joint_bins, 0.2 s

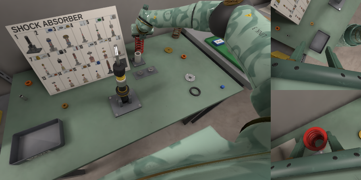R joints 100 32 -112 64 -138 53 56, 754 -304 140, 66 -17 -73, -25 -97 1, 58. L joints 139 72 -106 106 -96 109 -72, 456 327 364, 11 -34 -94, -96 -29 0, 56. Torso joints 263. Camera 164 -27 544, 50 -21 -84, -39 -92 0

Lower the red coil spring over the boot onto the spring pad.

148 157 129 167 149 120 90 111 128 128 128 127 128 128 127 131 128
